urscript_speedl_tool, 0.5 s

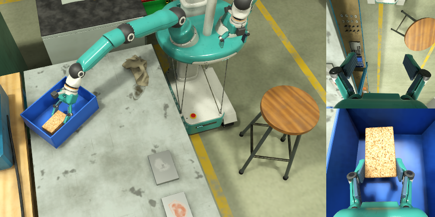R -461 1309 826, -39 70 -60, -84 0 55, 61. L 315 1070 1064, 0 100 0, 96 0 30, 96. Camera 2222, 1 83 56, 100 -1 0

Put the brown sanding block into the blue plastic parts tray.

speedl(in_tool([-0.017, 0.000, 0.026, 0.00, -0.01, 0.00]), a=5) # right
rq_move(136) # right
speedl(in_tool([0.000, 0.000, 0.000, 0.00, 0.00, 0.00]), a=5) # left
rq_move(0) # left
